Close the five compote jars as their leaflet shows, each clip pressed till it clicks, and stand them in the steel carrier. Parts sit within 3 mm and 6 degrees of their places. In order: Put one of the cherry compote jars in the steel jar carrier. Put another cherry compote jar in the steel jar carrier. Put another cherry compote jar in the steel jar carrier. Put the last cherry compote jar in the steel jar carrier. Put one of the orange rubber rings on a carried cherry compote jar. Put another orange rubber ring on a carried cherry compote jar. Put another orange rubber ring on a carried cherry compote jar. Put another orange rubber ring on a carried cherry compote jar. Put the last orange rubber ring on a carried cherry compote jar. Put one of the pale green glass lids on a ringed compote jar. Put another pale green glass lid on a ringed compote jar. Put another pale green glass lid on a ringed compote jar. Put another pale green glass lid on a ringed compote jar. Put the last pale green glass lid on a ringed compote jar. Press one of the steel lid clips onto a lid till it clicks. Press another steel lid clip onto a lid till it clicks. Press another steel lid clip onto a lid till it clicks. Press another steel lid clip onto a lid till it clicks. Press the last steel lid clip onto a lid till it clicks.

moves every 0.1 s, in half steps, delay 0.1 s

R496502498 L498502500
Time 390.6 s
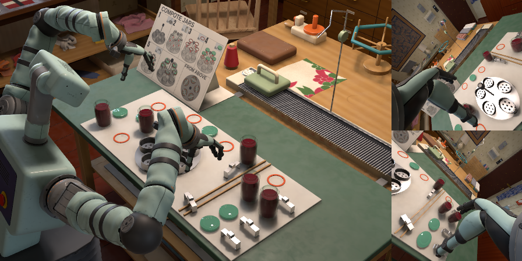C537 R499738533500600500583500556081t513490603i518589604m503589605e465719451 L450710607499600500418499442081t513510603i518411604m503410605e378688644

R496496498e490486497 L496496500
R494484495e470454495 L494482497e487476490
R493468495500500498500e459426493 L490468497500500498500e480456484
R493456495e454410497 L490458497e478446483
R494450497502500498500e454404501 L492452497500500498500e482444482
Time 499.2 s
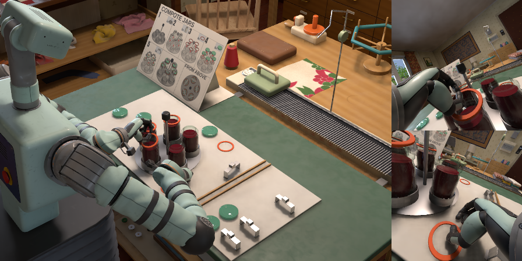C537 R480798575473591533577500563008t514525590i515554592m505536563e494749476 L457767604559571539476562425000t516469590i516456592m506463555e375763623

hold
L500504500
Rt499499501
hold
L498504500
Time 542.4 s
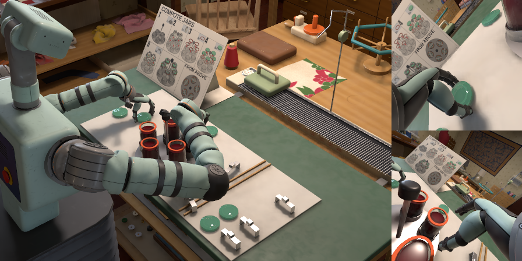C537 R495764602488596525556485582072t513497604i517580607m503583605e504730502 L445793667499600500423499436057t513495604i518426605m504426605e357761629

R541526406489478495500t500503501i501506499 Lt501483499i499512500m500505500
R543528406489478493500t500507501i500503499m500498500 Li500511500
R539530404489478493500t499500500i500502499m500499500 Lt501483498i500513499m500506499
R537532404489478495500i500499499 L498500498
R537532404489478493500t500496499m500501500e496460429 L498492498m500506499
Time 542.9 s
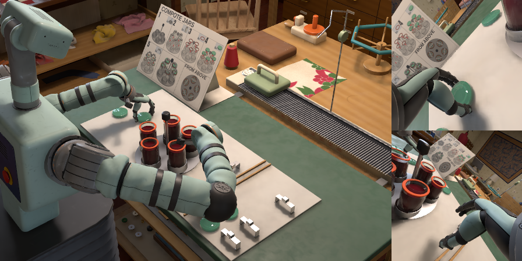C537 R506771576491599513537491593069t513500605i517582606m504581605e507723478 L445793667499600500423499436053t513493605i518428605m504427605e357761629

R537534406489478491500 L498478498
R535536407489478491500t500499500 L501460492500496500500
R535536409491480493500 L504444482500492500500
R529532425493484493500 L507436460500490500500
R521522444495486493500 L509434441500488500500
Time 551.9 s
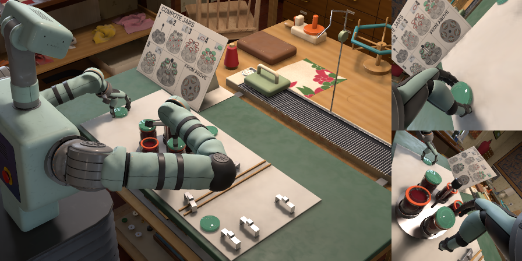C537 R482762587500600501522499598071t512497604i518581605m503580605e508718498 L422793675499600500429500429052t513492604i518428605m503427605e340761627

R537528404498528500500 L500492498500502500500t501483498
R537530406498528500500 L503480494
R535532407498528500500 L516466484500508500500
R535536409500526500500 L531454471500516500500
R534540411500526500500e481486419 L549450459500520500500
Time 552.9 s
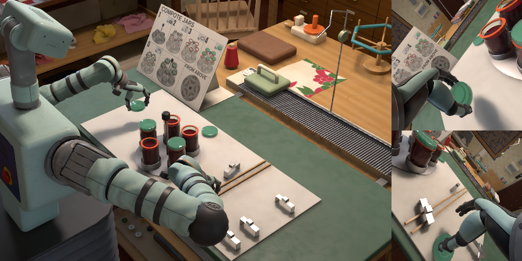C537 R502780538500600501567499574072t512497604i518582605m503582605e501715452 L443774657499600501413499452052t513493604i518429605m504427605e352757633

R512518465498510500500 L576458434500528498500
R506512479500506500500 L572464432500526498500
R501506490500504500500 L570466432498526500500
L570470434498526500500
L559482446500522500500
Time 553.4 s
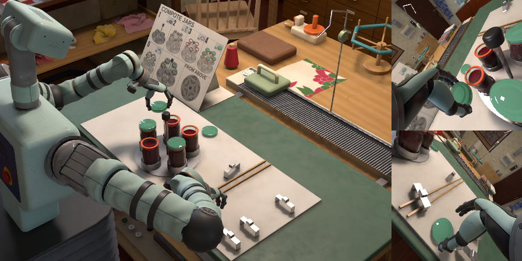C537 R504784531500600501572500569072t512497604i518582605m503582605e498713447 L464763638499600500403499476052t513493604i518429605m504427605e373753635

L545494461500516498500
L527504475500510498500
L514510487500506498500
L504508496
L498504498
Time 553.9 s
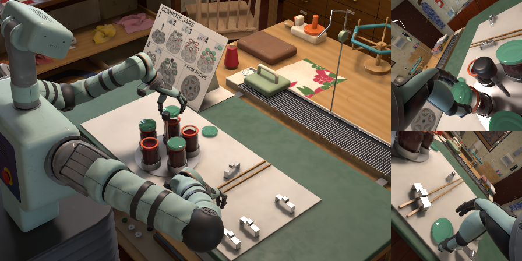C537 R504784531500600500572500569072t512497604i518582605m503582605e498713447 L473762631499600501401499487052t513493604i518429605m504427605e384751633

hold
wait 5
L498502502
hold
hold
hold
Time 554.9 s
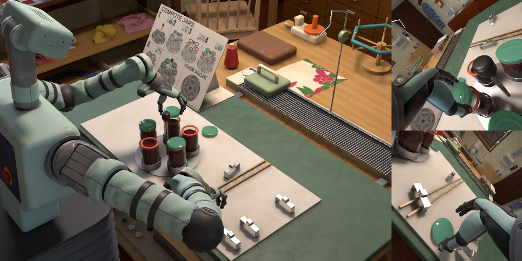C537 R504784531500600500572500569072t512497604i518582605m503582605e498713447 L473763631500600501401500487052t513493604i518429605m504427605e383751633

R500522500 L497510494
R500542500 L497520492e497514490
R498542500 L499522494e497514490
R498534498 L498520498e497510494
R498524498 L498516502e496506496
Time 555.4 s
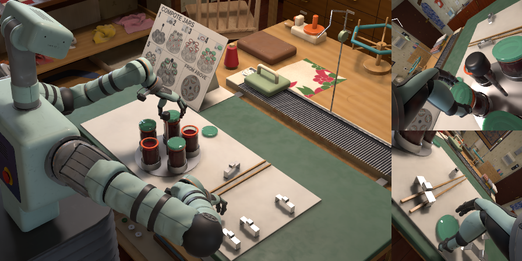C537 R505791531500600500572500569072t512497604i518582605m503582605e498718448 L473766630500600501401500487052t513493604i518429605m504427605e383753631

R498516498 L498512502
R498510498
hold
hold
Lt502483499m500506500
Rt500504500i500497500m500497500 Lt502487499i499507500m500505500
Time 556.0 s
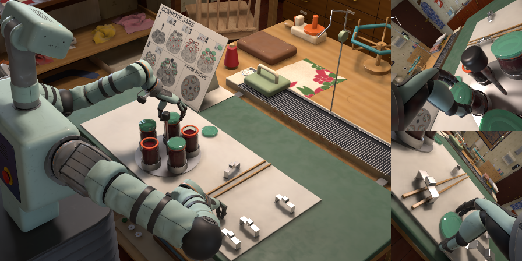C537 R505794531500600500572500569072t512497604i518582605m503582605e497720448 L473768630500600501401500487052t513493604i518429605m504428605e382754630

Rt500510500i500492500m500491500 L498500500t501496500i500503500m500502500
R498502500t500513500i500488500m500488500 L498498500t500501500i500499500m500499500
Rt500508500i500493500m500492500 Lt499501500i500499500
Rt500506500m500499500 L498496500t499501500i500498500m500498500
Rt501511500i500495500m500498500 L500482500t500502500i500498500m500497500
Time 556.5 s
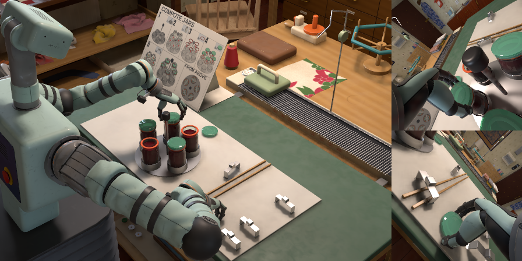C537 R505794531500600500572500569055t512506604i518573605m503573605e497720448 L473768630500600501401500487056t513495604i518428605m503426605e382754630

Rt501518499i500490500m501496500 L506466503t500505500i500494500m500494500
Rt501517499 L533464512t500509500i500491500m500492500
Rt501517498i500488499m500493499 L562472525t500507500m500495500
R500502500m500493499 L580486535498498500500i499496500
R500500500 L588500540500496500500
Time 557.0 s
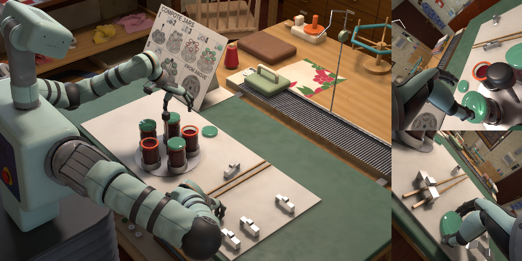C537 R504794531500600500572500569053t513508605i518573605m503573605e497720448 L480760633499600501401499487072t513503604i519419605m503419605e390748632

R498492500t501517498 L586516538
R496480500500498500500 L579532533502498498500t500499500
R483468510500496500500 L559558527502496496500
R467460524500492500500 L540580519
R451458541500486500500 L523576511
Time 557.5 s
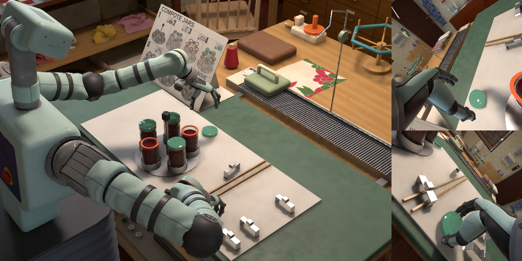C537 R503790532500600500571500570052t513507604i518572605m503572605e498718448 L502767643498600500401498484072t513503604i518418605m503419605e409736625

R438460553500484500500 L510560503502498498500
R429460558500484500500e524520557 L502544500
R425462558500484500500e524522567 L498528502
R424466562500484500500
R428470568500484500500 L498504500
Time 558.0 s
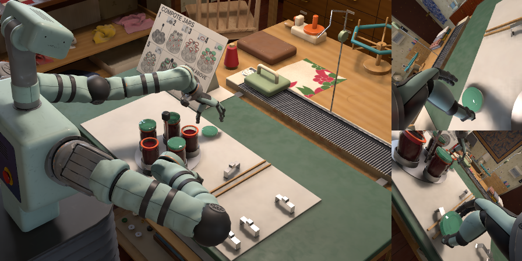C537 R487778546500600500560500580052t513507604i519572605m503572605e503722460 L506782644499600501401499483072t513503604i518418605m503419605e413736620

R433472571500484500500
R439472576500484500500
R446470580500484500500
R452468583502484502500
R458468584502484502500
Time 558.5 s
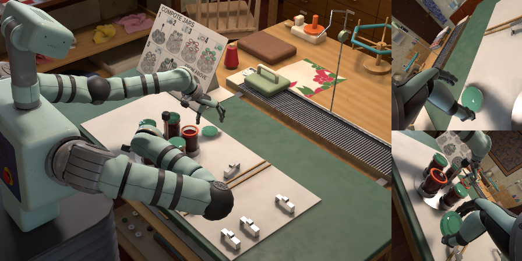C537 R470770567501600500548500588052t513507604i519572605m503572605e506729489 L506782644499600501401499483072t513503604i518418605m503419605e413736620

R462470586502482500500
R468472587502482500500
R472478585502484500500
R476490572502488500500
R480502554502490500500
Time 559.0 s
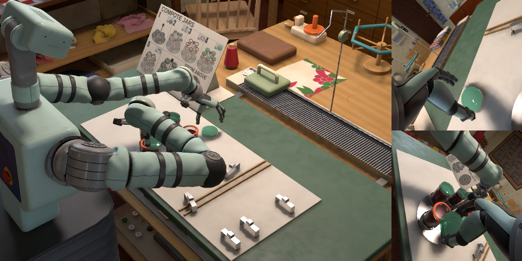C537 R460762591500600500533500594052t513507604i519572605m503572605e502727513 L506782644499600501401499483072t513503604i518418605m503419605e413736620

R486510531502494500500
R493516511502496500500
R496512502
hold
hold
